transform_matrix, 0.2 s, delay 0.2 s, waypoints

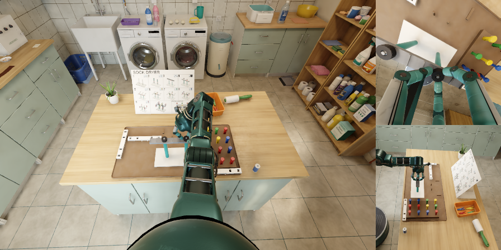R 618 54 1055, 0 -1 -100, 8 -100 1, 27, tips 0 -23 152, 17 10 153, -20 12 153. Base. Head 5 49. Camera 109 6 1735, 65 5 -75, 8 -100 0
matrix: 0.997 0.077 -0.001 0.618 0.077 -0.997 -0.007 0.054 -0.002 0.007 -1.000 1.055; gripper: 0.027; thumb: 0.000 -0.023 0.152; index: 0.017 0.010 0.153; middle: -0.020 0.012 0.153
base: 0.000 0.000 0.000
head: 0.080 0.853

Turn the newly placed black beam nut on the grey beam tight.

matrix: 0.649 -0.761 -0.001 0.618 -0.761 -0.649 -0.004 0.055 0.003 0.003 -1.000 1.055; gripper: 0.008; thumb: 0.000 -0.008 0.147; index: 0.001 0.000 0.144; middle: -0.002 0.002 0.144
